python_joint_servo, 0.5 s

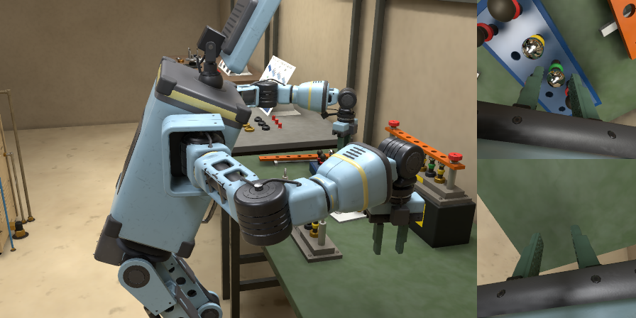R joints 112 79 -78 101 -88 101 -65, 435 -487 181, 0 1 -100, 100 -6 0, 38. L joints 108 39 -86 58 86 -89 -29, 631 362 90, 0 1 -100, 75 66 0, 35. Torso joints 440. Base. Camera -1 -1346 731, 12 93 -36, 99 -13 0
right.servo_j([1.961, 1.383, -1.370, 1.765, -1.529, 1.756, -1.127])
right.gripper.move(0.038)
left.servo_j([1.893, 0.673, -1.508, 1.019, 1.506, -1.554, -0.505])
left.gripper.move(0.035)
torso.move(0.440)
base.move(0.000, 0.000, 0.000)

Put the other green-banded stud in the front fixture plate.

right.servo_j([1.961, 1.384, -1.370, 1.766, -1.529, 1.756, -1.128])
left.servo_j([1.913, 0.675, -1.499, 1.024, 1.508, -1.581, -0.503])
left.gripper.move(0.000)
